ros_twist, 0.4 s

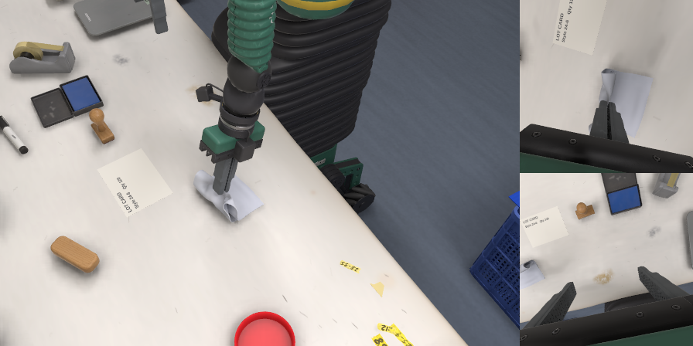R 374 73 247, 0 0 -100, 0 -100 0, 110. L 390 405 55, 29 6 -95, -94 -16 -30, 2. Camera 598 934 837, -29 -53 -80, -87 49 0

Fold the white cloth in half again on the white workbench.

right_twist: {linear: {x: 0.000, y: 0.000, z: 0.000}, angular: {x: 0.00, y: 0.00, z: 0.00}}
right_gripper: {position: 0.110}
left_twist: {linear: {x: -0.096, y: -0.021, z: -0.007}, angular: {x: 0.06, y: -0.42, z: 0.00}}
left_gripper: {position: 0.000}
